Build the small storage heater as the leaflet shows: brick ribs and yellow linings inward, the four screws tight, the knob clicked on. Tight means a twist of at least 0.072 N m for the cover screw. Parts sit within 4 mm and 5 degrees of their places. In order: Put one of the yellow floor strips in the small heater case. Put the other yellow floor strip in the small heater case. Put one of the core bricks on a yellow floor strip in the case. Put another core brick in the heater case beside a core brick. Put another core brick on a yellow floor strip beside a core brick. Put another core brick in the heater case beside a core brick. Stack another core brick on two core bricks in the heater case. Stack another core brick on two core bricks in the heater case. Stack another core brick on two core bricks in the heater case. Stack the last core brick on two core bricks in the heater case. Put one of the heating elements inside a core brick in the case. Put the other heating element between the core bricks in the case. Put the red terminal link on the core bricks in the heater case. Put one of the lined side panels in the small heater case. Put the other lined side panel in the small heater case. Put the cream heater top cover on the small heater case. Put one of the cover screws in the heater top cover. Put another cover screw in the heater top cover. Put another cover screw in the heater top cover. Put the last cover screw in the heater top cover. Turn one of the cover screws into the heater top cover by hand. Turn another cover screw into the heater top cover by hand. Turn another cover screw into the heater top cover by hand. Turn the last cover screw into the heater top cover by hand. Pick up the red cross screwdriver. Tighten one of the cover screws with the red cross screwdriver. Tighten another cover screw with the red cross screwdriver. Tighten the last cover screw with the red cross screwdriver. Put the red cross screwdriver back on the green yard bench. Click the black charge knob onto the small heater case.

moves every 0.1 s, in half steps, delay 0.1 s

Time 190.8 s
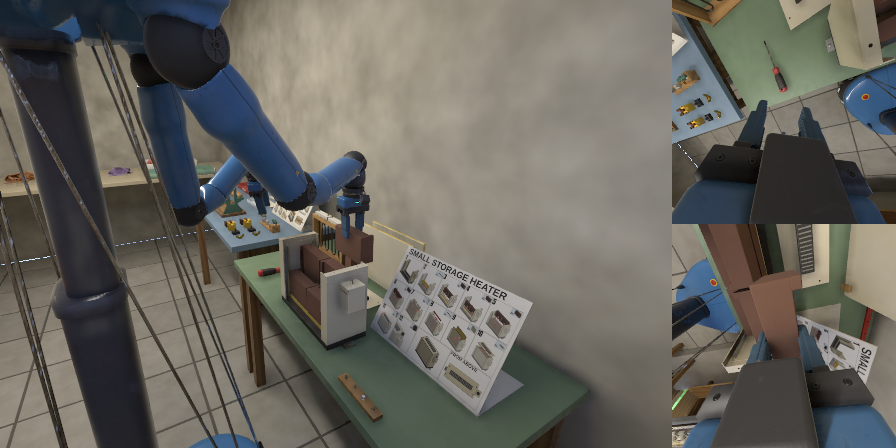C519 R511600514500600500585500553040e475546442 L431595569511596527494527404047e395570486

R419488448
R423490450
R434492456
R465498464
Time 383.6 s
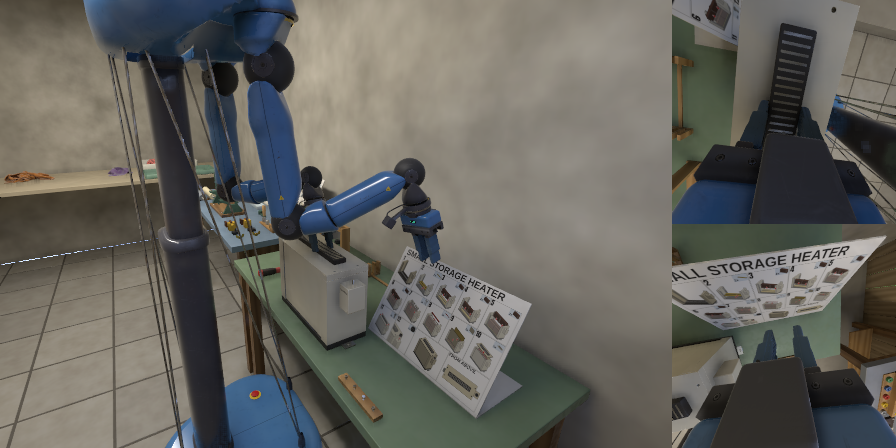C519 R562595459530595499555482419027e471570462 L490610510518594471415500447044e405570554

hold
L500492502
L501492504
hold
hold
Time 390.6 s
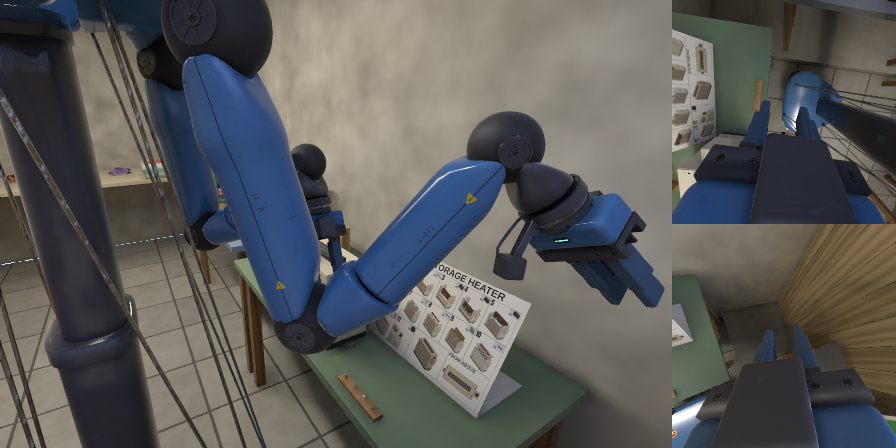C519 R589551338571570490531457415027e493568353 L498582404518594472413503451039e424570443

hold
hold
hold
hold
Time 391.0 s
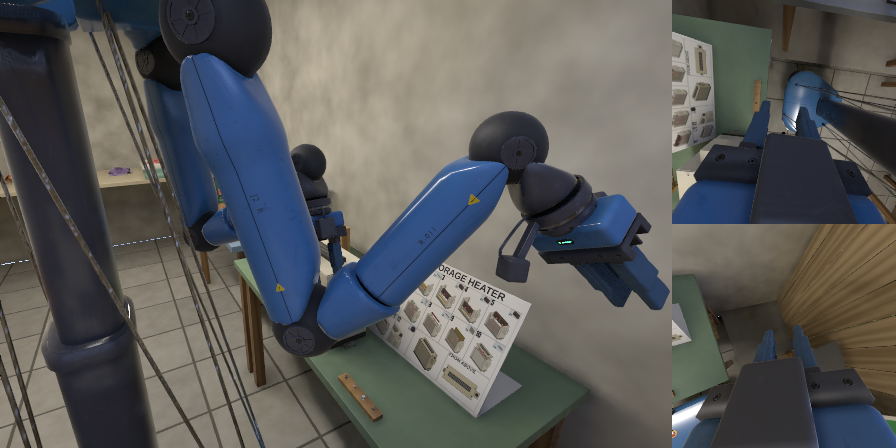C519 R589551337571570490531456416027e493568351 L498582402518594472413503451039e424570442

hold
hold
R500498498 L510512500
L522528506502498502500
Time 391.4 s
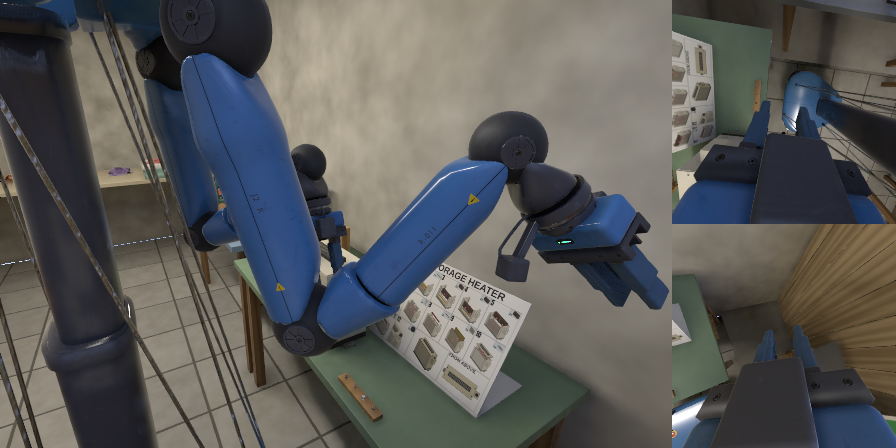C519 R589551337571570490531456416027e493568351 L498582402519594472413503451039e424570442

L536548516505496503500
L547566520507494505500
L548578525507494505500
L544580528507494505500
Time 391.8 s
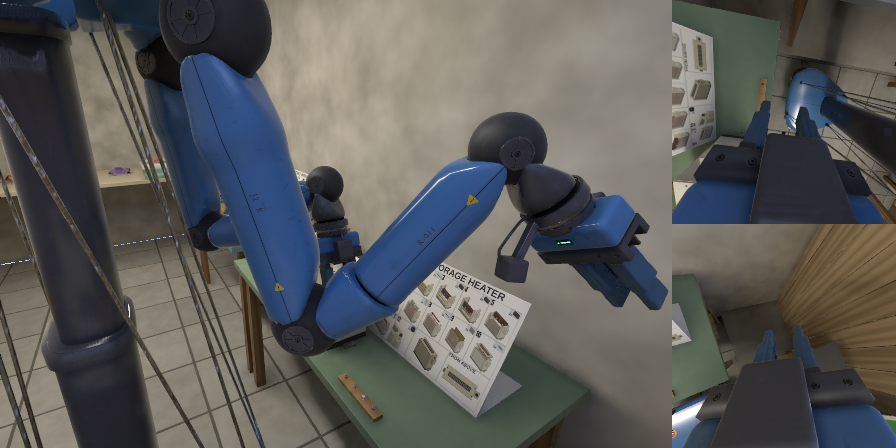C519 R589551337571570490531456416027e493568351 L507596406516596477414502448039e426569441

L539582531509494504500
L531584533509496504500
L524584538509496504500
L520584541509496504500
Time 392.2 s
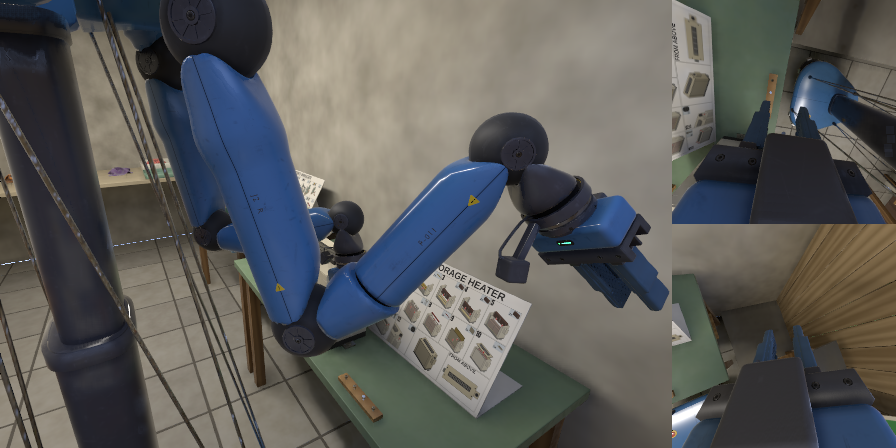C519 R589551337571570490531456416027e493568351 L514613411513597482416501446039e430569441

L514586542509498504500
L508586543509500504500
L501586547509500504500
L493584546509500504500
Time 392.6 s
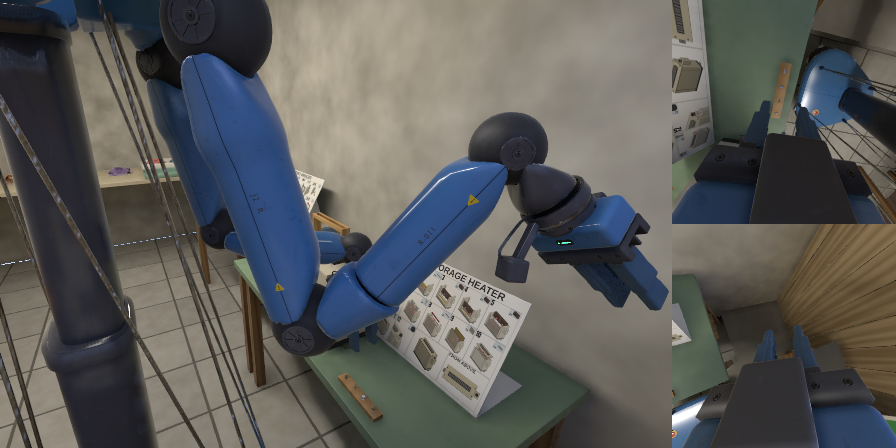C519 R589551337571570490531456416027e493568351 L518635422509599489417502445039e434568442

L485582548509500506500
L478580547509500506500
L472578546509502506500
L468574543507504507500
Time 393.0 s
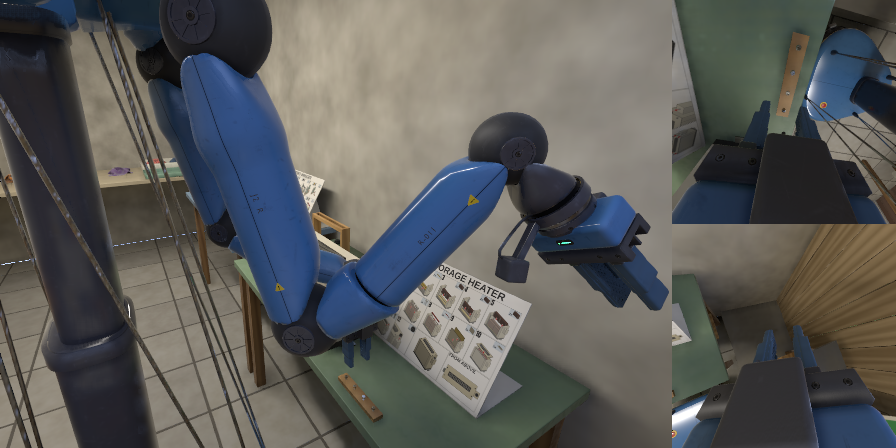C519 R589551337571570490531456416027e493568351 L514655432504600496416501445039e437567443

L472554534505502505500
L480532522505502503500
L488512511
L496500503
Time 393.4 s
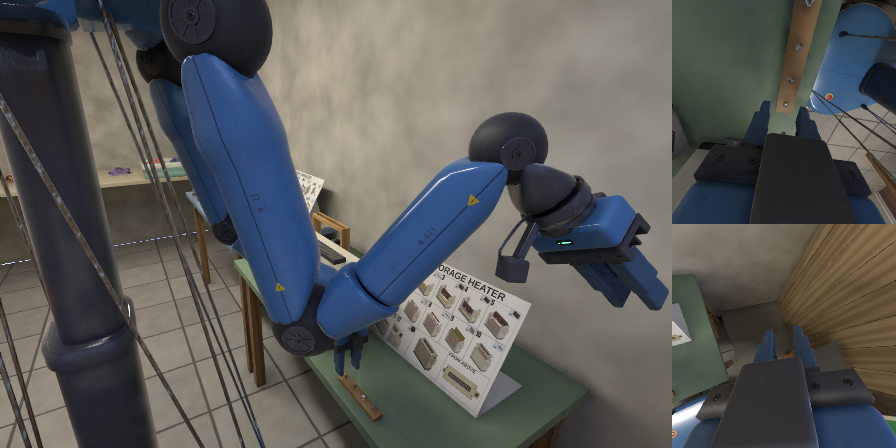C519 R589551337571570490531456416027e493568351 L509666439500600500415500447039e440566444

hold
hold
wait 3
L496510499500500500481
L494526499
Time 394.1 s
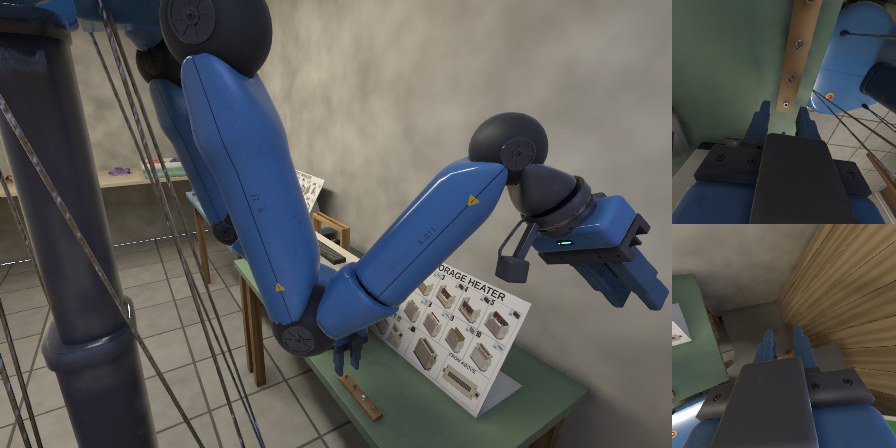C519 R589551337571570490531456416027e493568351 L509666439500600500415500447039e440566444

L496522499
L500510500
L500502500
hold
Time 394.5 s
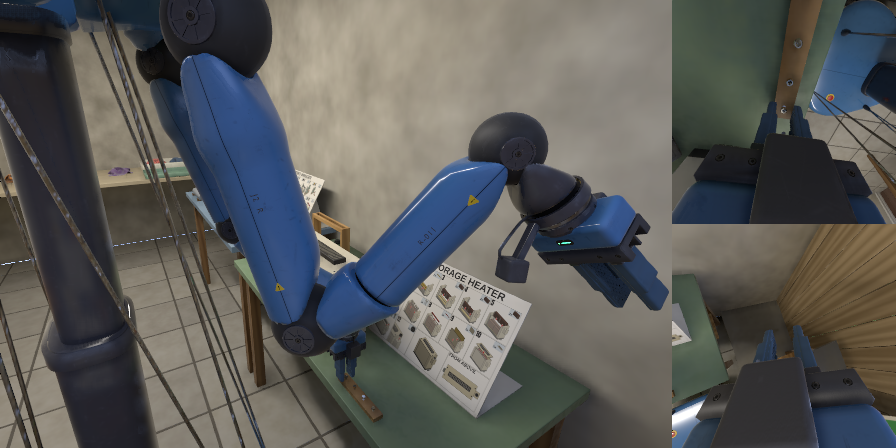C519 R589551337571570490531456416027e493568351 L508671439500600500415500447022e443565443

hold
L500494500500500500480
hold
L500496500
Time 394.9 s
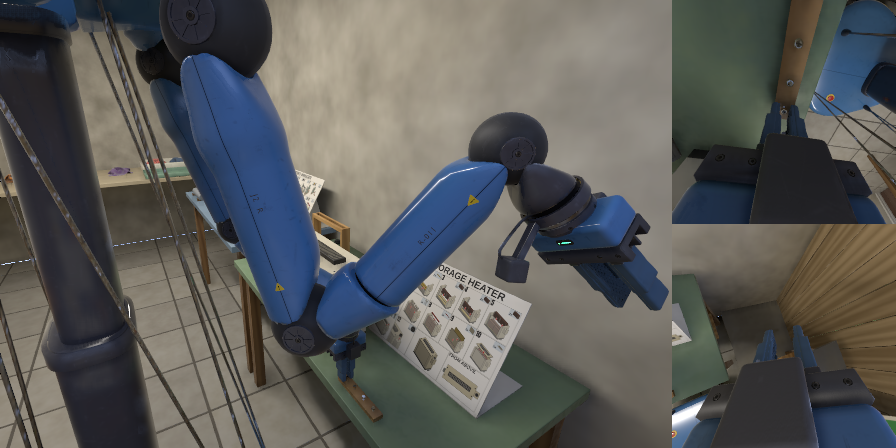C519 R589551337571570490531456416027e493568351 L508672439500600500415500447009e444565443

hold
hold
hold
L500486500
L500476500
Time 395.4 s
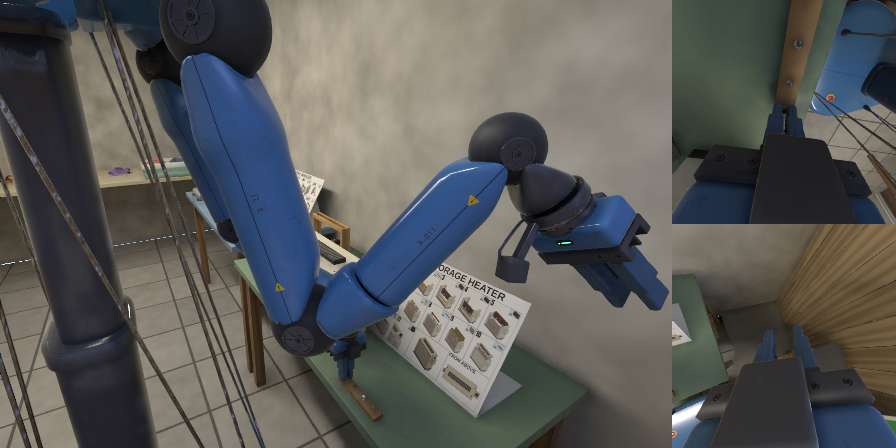C519 R589551337571570490531456416027e493568351 L508671439500600500415500447008e444565443

L498464500
L498456500
L500460500
L500468500
